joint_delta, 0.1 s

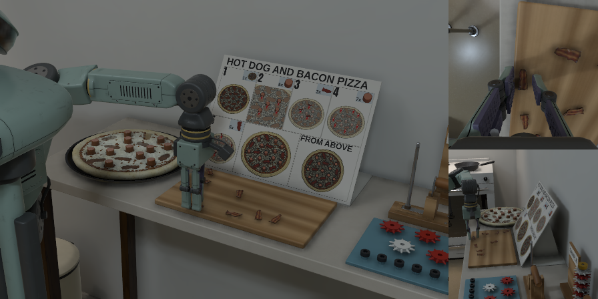R joints -35 109 76 116 66 93 2, 588 -189 38, 0 0 -100, 100 6 0, 27. Torso joints 563. Camera -501 -775 711, 82 39 -41, 44 -90 3

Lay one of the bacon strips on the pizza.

R500497505502505497499483
